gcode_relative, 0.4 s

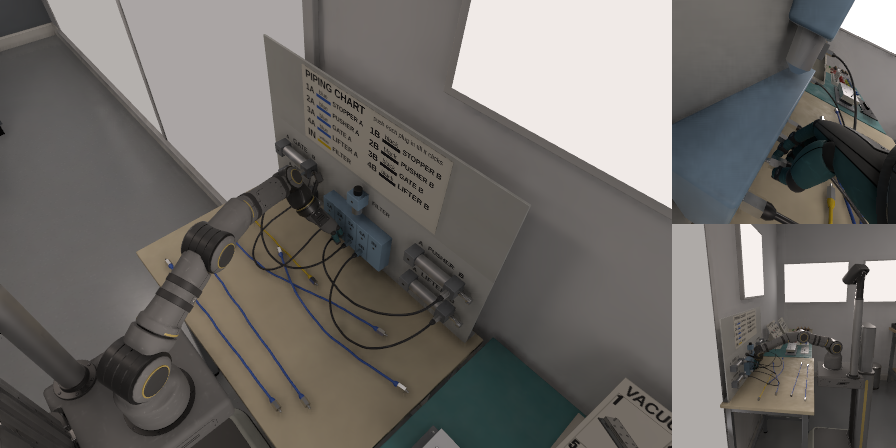R 642 103 74, 35 2 -94, -3 -100 -3, 6, tips 9 32 103, 19 50 105, 2 51 104. Base. Camera 107 -515 1058, 43 49 -75, 76 -65 1

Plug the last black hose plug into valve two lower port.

G91 G1 X2.4 Y0.4 Z0.0 A0.0 B0.0 C0.0 S0.0
M100 (middle) 0.1 -1.1 0.1
